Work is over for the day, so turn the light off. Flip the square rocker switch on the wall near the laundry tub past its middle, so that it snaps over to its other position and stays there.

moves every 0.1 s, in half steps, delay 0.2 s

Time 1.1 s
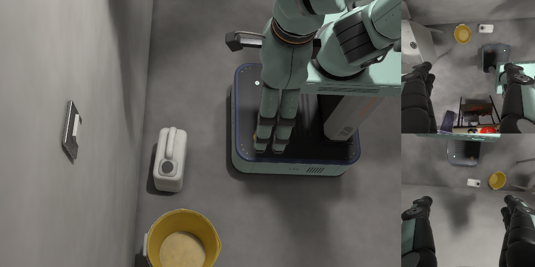C567 R514676445500600500498500400152t500408677i515590678m485590678e574628507 L536664337500600500502500600152t500592677i515409678m485409678e610625376

hold
L490506493498498504500
L473514482499496512500
L454524469497494522500
L439532458496490530500
L431536454496488534500
L427538454496488536500
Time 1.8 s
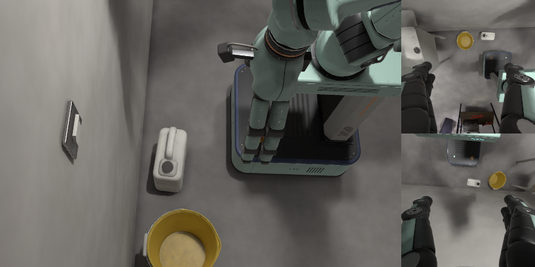C567 R514676445500600500498500400152t500408677i515590678m485590678e574628507 L527669330487599498497502600152t500592677i515409678m485409678e609625375

L425538454494488536500
L425538456494488536500
L423536461494488538500
L423536461494488538500
L422536463494488536500
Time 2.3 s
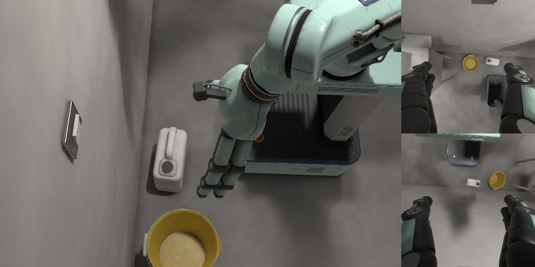C567 R514676445500600500498500400152t500408677i515590678m485590678e574628507 L509678320462592492487503599152t500592677i515409678m485409678e609626374

L420534467494488536500
L418532473494490536500
L418528477494490534500
L429522484494490530500
L441514494495492524500
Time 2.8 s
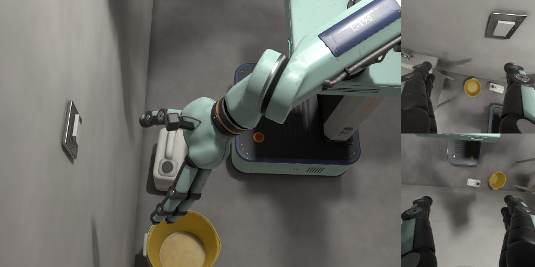C567 R514676445500600500498500400152t500408677i515590678m485590678e574628507 L485687310435574483476501597152t500592677i515409678m485409678e604627371

L462506498497494518500
L478502501
L490500501498498506500
hold
hold
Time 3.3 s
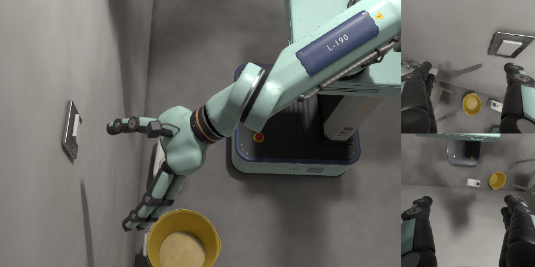C567 R514676445500600500498500400152t500408677i515590678m485590678e574628507 L475689309427565478471500596152t500592677i515409678m485409678e601628370

L498500500
L484500501
L466498502
L454498505
L450498503
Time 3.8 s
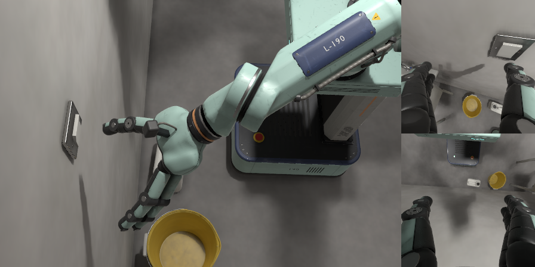C567 R514676445500600500498500400152t500408677i515590678m485590678e574628507 L472689309427564478471500596152t500592677i515409678m485409678e598628369

L458498503
L468500504
L478498503
L484498501
hold
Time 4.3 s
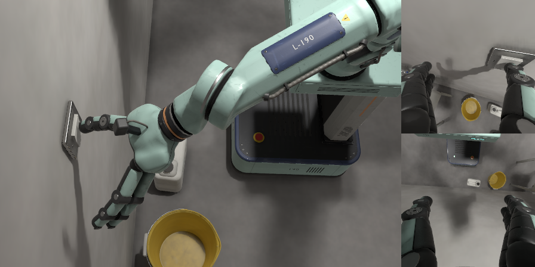C567 R514676445500600500498500400152t500408677i515590678m485590678e574628507 L463689310427565478472500596152t500592677i515409678m485409678e590631367

hold
L492500500
hold
hold
L512500501
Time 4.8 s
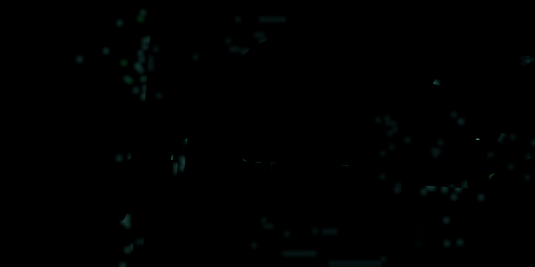C567 R514676445500600500498500400152t500408677i515590678m485590678e574628507 L462688309426564479473501596152t500592677i515409678m485409678e590631367

L536500500
L572502496
L592498492
L598498494
L592500494
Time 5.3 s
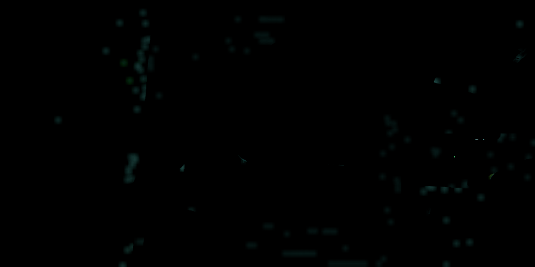C567 R514676445500600500498500400152t500408677i515590678m485590678e574628507 L471689309426564478472500596152t500592677i515409678m485409678e596629369

L574502495
R500500502 L550500499
L526500500
hold
hold
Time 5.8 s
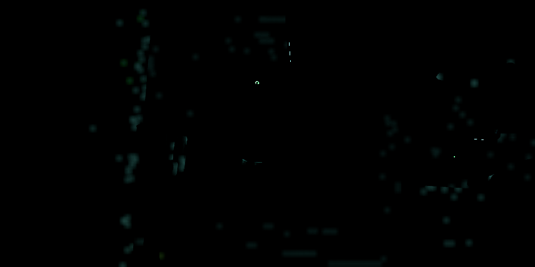C567 R514676445500600500498500400152t500408677i515590678m485590678e574628507 L491688308426564478471500596152t500592677i515409678m485409678e612626374

hold
hold
L500500500
hold
hold
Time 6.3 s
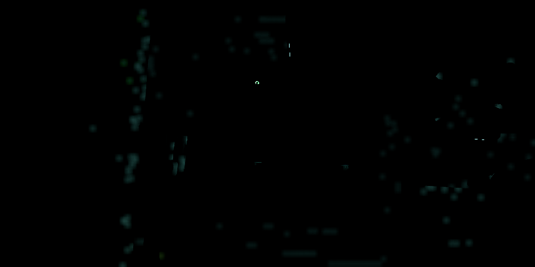C567 R514676445500600500498500400152t500408677i515590678m485590678e574628507 L491688308427564478471500596152t500592677i515409678m485409678e613626374

hold
hold
hold
hold
hold
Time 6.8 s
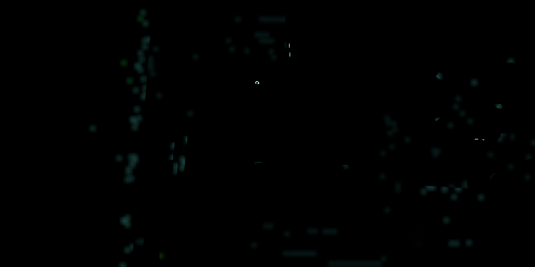C567 R514676445500600500498500400152t500408677i515590678m485590678e574628507 L491688308427564478471500596152t500592677i515409678m485409678e613626374

done
